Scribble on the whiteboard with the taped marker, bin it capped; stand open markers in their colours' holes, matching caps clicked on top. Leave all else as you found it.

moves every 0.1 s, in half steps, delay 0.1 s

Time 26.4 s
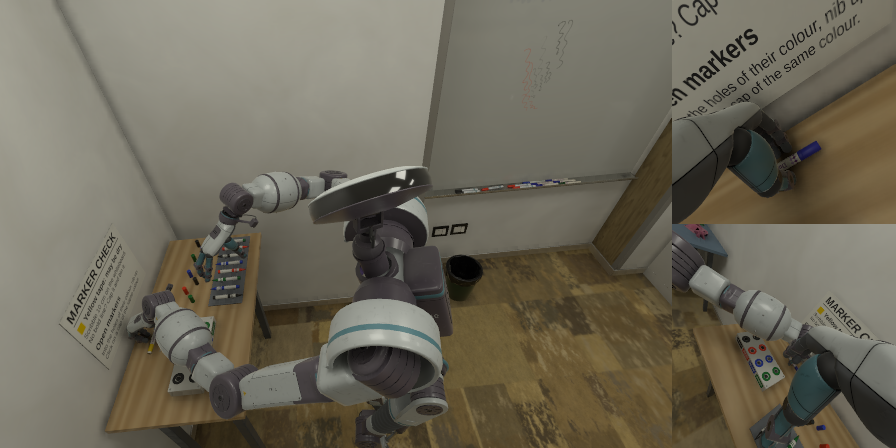C544 R393739452500600500423500437119t521486652i534630654m509630655e487728544 L310810429501600500600499509031t521468654i534417655m509417654e421752351

L501508497t500494499
L499506498t500493499i500505500m500504500
L499506498i500505500m500504500
Li500505500m500504500
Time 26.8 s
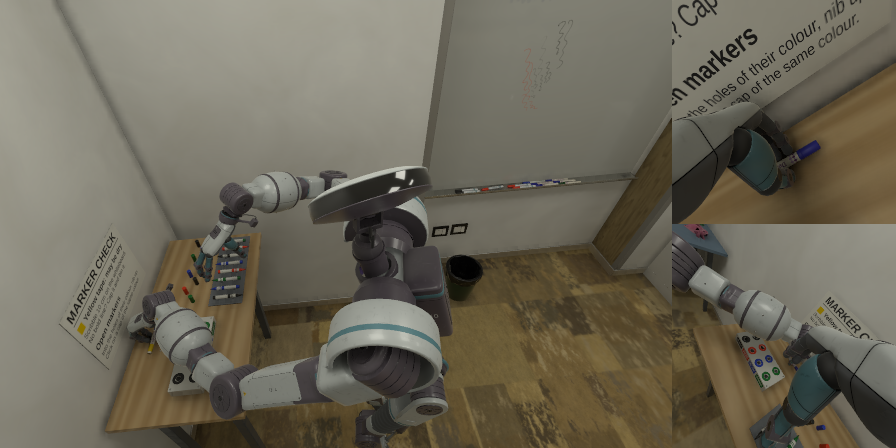C544 R393739453500600500422500437119t521486652i534630654m509630655e487728544 L310810429501600500600499509022t521464653i534422655m509421654e421752351

Lt500496500i500505500m500504500
Lt500497500i500506500m500504500
Lt500496500i500506500m500504500
Lt500501500i500501500m500504500
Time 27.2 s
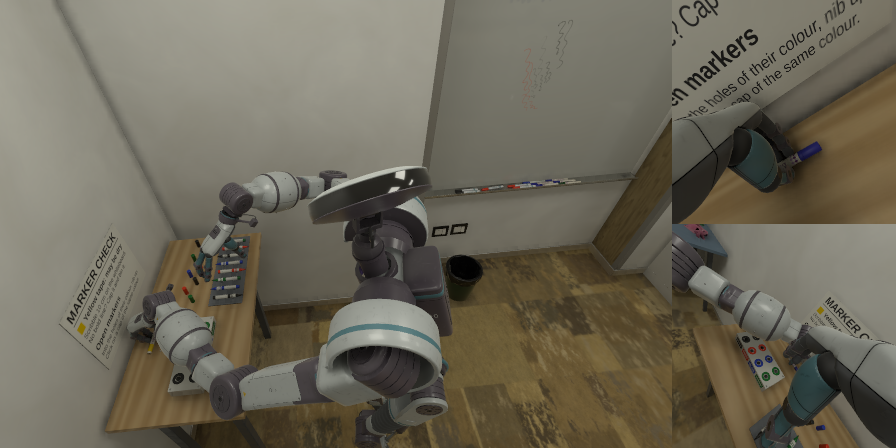C544 R393739453500600500423500437119t521486652i534630654m509630655e487728544 L310810429500600500600500509013t521460653i534427655m509426654e421752351

L502506499t500501500m500505500
Lt501494498i499505498m500501499
L502504499t501487497i499508498m500503498
L502504499t502481495i498510497m500505497
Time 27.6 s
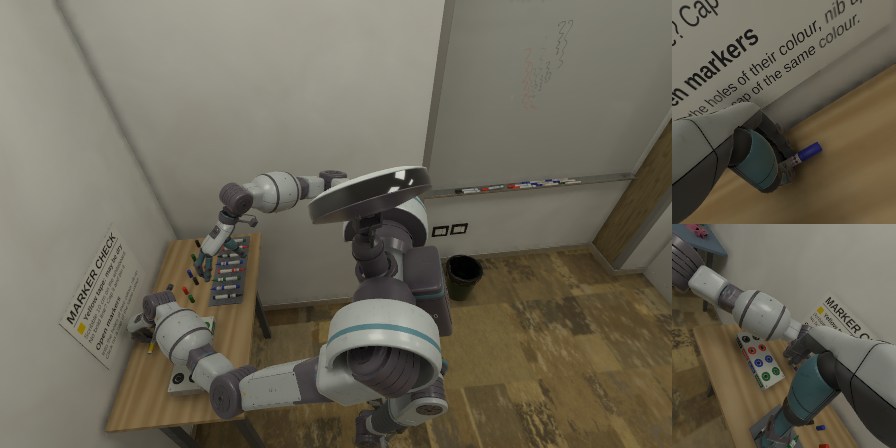C544 R393739453500600500423500437119t521486652i534630654m509630655e487728544 L310810429500600500600500509012t521460653i534429655m509428654e421753351

hold
Lm499507497
Li498510497
L500502500
L502498499
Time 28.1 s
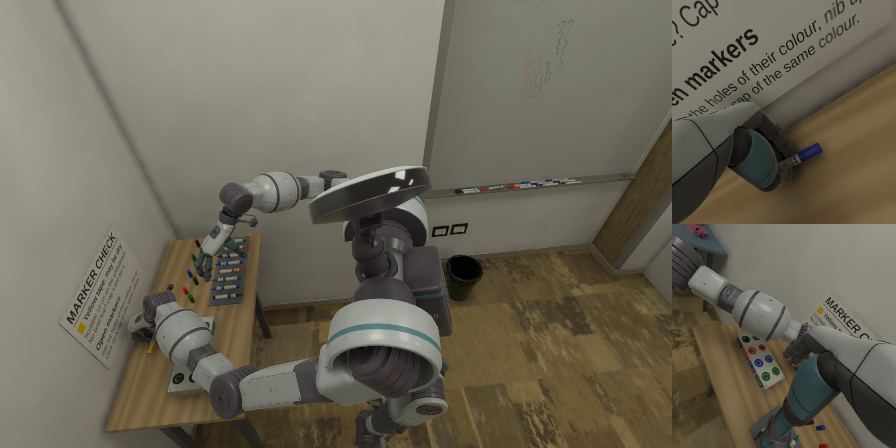C544 R393739453500600500422500437119t521486652i534630654m509630655e487728544 L310810429500600500600500509009t521458653i534430655m509428654e421753351

L502492499
L500486500
L500478500
L500478500
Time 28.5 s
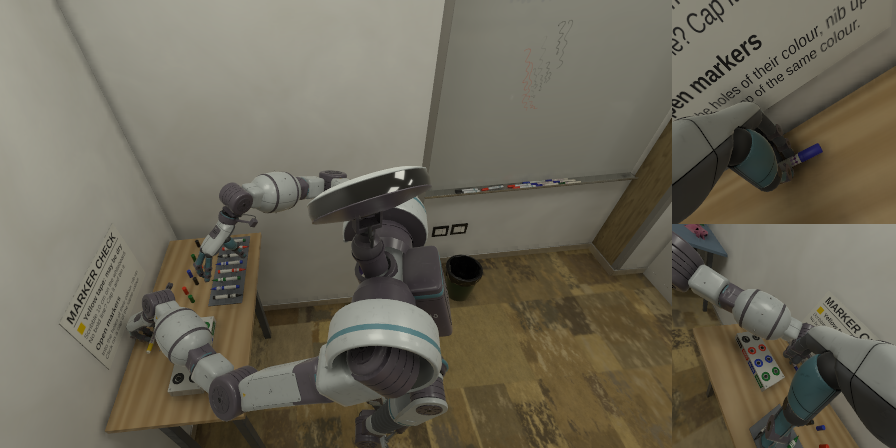C544 R393739453500600500423500437119t521486652i534630654m509630655e487728544 L310807429500600500600500509009t521458653i534430655m509428654e421752350

L500486500
hold
L500500500
hold
hold
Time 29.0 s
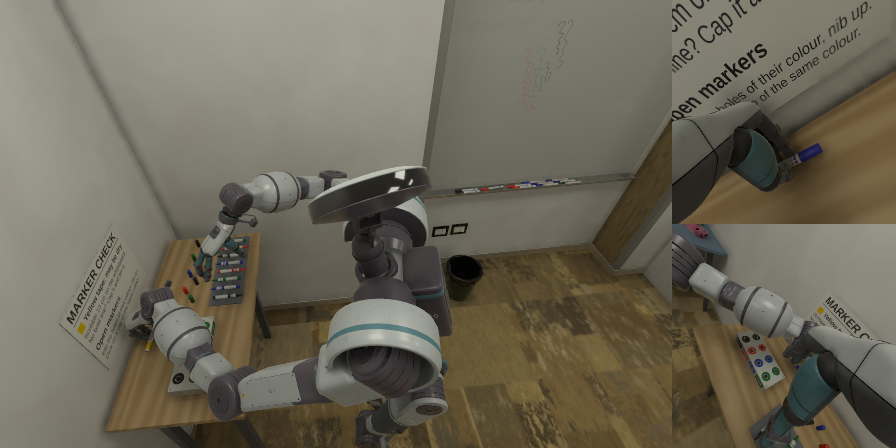C544 R393739453500600500423500437119t521486652i534630654m509630655e487728544 L310805428500600500600500509009t521458653i534430655m509428654e420752350

hold
Rt500503501i500496501m500497500 L503478501t502486496i499508497m500506498
Rt500506501i500493501m500493500 L504454500504500500500t502487496m500505498e493492481
Rt500510501i500491501m500490500 L506434498516502498500t502489497i499507497m500504498
Rt500511501i500490500m500489500 L510428492528506495500i499506498
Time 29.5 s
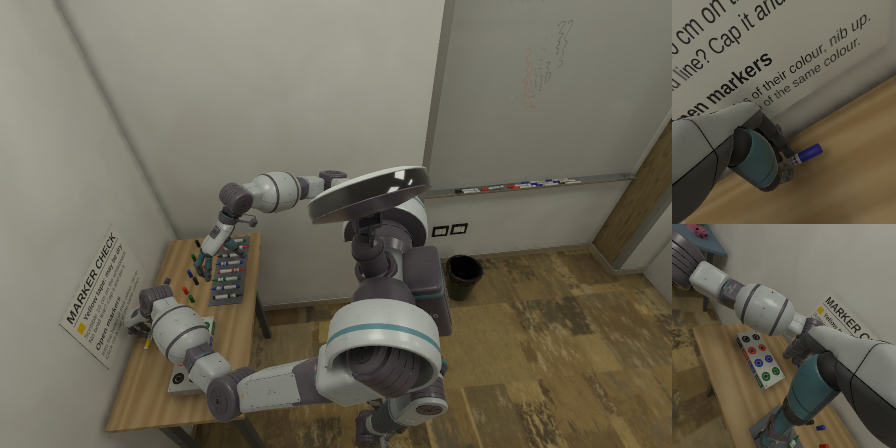C544 R393739453500600500423500437117t522489653i534626655m509627654e487727544 L311800429500600501600500509009t521459653i534430655m509428654e419751348

Rt500511500i500490500m500489500 L516430487535508495500t502490497
Rt500510500i500490500m500489500 L524440484536508494500
Rt500510500i500490500m500489500 L533450481536508494500
Rt500511500i500489500m500489500 L543458479538508494500t501491498m500503499
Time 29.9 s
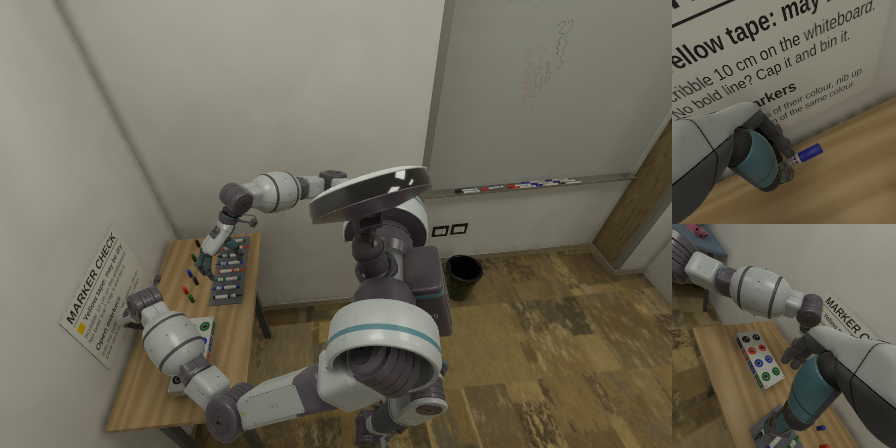C544 R393739452500600500423500437089t522503653i534613655m509613654e487727544 L315785428503597524600496503010t521459653i534430655m509428654e422755337

Rt500511500i500489500m500489500 L552470473538508494500i499505498e543544434
Rt500510500i500489500m500489500 L557480471538508494500e549546434
Rt500509500i500489500m500489500 L559488470538508494500
Rt500509500i500495500m500495500 L562496472538510494500
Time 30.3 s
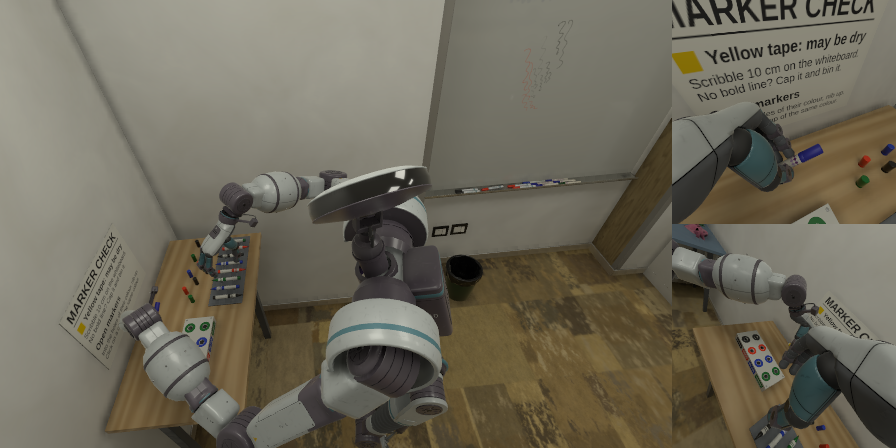C544 R393739453500600500423500437063t522516653i534599655m509599655e487727544 L325777423508587549600493496010t521459653i534430655m509428654e431764323

Rt500508500i500495500m500495500 L562500472538510494500
Rt500499500m500498500 L562502472538508494500
Rt500502499i500494499m500495499 L562502472538508494500
R499500496t500501500i500498500m500498500 L562502472538510494500
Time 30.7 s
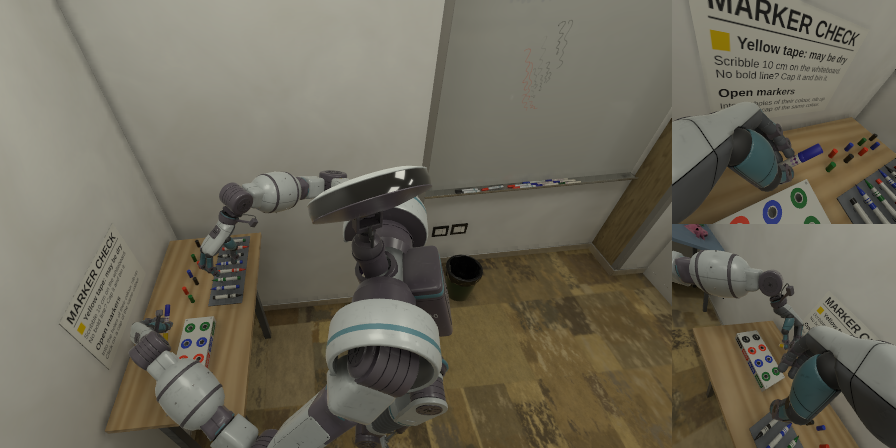C544 R393739453500600500423500437047t522524654i534592655m509592655e487727544 L339775418514570570599492488010t521459653i534430655m509427654e445775312

R495498481t500503500i500499500m500499500 L562502472538510494500
R488496459t500506500i500498500m500499500 L560504472538508494500
R483494436500498500500t499500500i500501500m501500500 L560506472538508494500
R482492415t499500500 L561504474538510494500
